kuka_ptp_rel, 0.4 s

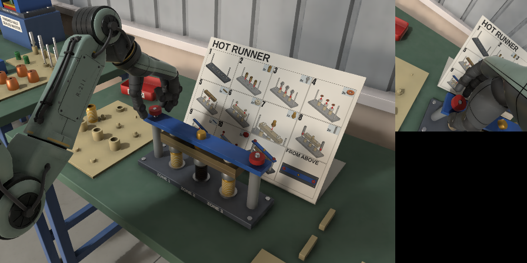R joints -52 4 128 -14 -97 18, 389 351 163, 0 0 -100, 87 48 0, 45, tips 20 24 149, 31 88 150, 8 87 150, -13 48 79. Torso joints 704. Base. Camera 341 -407 597, 16 81 -56, 98 -20 -1

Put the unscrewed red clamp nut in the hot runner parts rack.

PTP_REL {A1 -0.11, A2 -0.30, A3 0.37, A4 -0.33, A5 -0.14, A6 0.44}
GRIP(23.3)
SET_thumb({thumb_x 0.2, thumb_y 7.1, thumb_z 0.0})
SET_index({index_x 0.0, index_y -7.7, index_z 0.1})
SET_middle({middle_x 0.0, middle_y -9.0, middle_z 0.1})
